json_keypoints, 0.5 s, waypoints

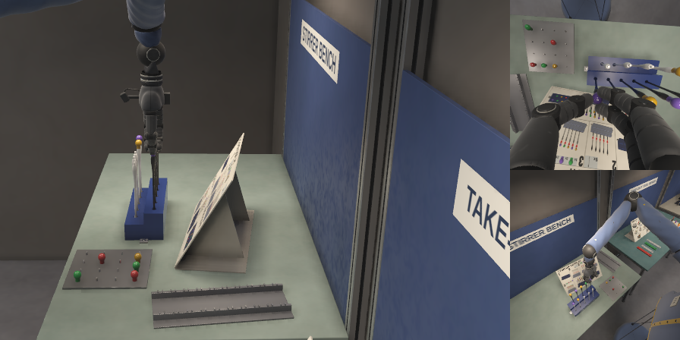R 677 -66 282, 0 0 -100, 30 96 0, 4, tips 0 -14 176, 15 13 178, -15 11 177. Base. Camera 268 -1818 866, 36 87 -34, 93 -37 3
{"arm": {"points": [677.5, -65.8, 401.8, 673.9, -77.1, 281.8, 680.9, -54.3, 281.8], "thumb": [0.0, -14.4, 176.1], "index": [15.2, 12.9, 177.9], "middle": [-15.2, 11.2, 177.0]}, "base": [0.0, 0.0, 0.000]}

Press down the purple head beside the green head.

{"arm": {"points": [677.3, -66.4, 400.0, 672.7, -80.8, 280.0, 681.7, -51.7, 280.0], "thumb": [0.0, -17.3, 176.1], "index": [15.2, 15.9, 177.9], "middle": [-15.2, 14.2, 177.0]}}
